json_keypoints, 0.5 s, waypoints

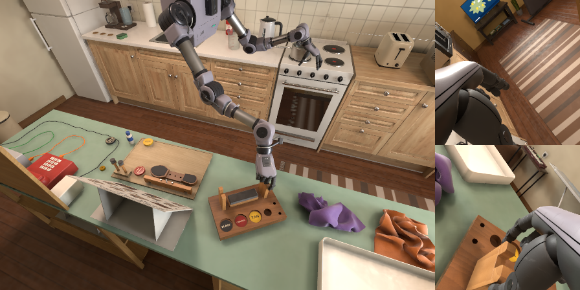R 618 -483 129, -5 -6 -100, 60 -80 2, 38, tips 15 11 124, 24 82 126, 5 45 63, -12 43 55, -28 41 51. L 592 425 256, 0 0 -100, -100 0 0, 96, tips 15 12 123, 26 -105 124, 5 -106 125, -16 -106 122, -40 -102 103. Base. Camera 682 -1029 892, -33 61 -72, 89 46 -1
{"right": {"points": [624.2, -475.0, 248.5, 601.0, -459.4, 128.3, 635.6, -505.6, 129.5], "thumb": [15.0, 10.8, 124.3], "index": [23.7, 82.1, 125.7], "middle": [5.0, 44.9, 63.1], "ring": [-11.8, 42.8, 55.4], "little": [-27.8, 40.6, 51.1]}, "left": {"points": [592.1, 424.7, 376.0, 534.2, 424.5, 256.0, 650.2, 424.6, 256.1], "thumb": [15.0, 12.0, 123.1], "index": [25.9, -105.4, 124.4], "middle": [5.0, -106.2, 125.3], "ring": [-16.1, -106.3, 121.7], "little": [-39.7, -102.0, 103.2]}, "base": [0.0, 0.0, 0.000]}

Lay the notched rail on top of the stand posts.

{"right": {"points": [623.6, -474.9, 250.7, 597.7, -455.7, 130.4, 637.7, -509.1, 131.8], "thumb": [14.9, 5.2, 124.3], "index": [24.2, 88.6, 125.7], "middle": [5.0, 44.3, 71.7], "ring": [-11.6, 39.8, 64.5], "little": [-27.6, 38.6, 57.1]}, "left": {"points": [592.0, 424.8, 376.1, 534.1, 424.6, 256.0, 650.1, 424.6, 256.1]}, "base": [-0.1, -0.1, 0.000]}
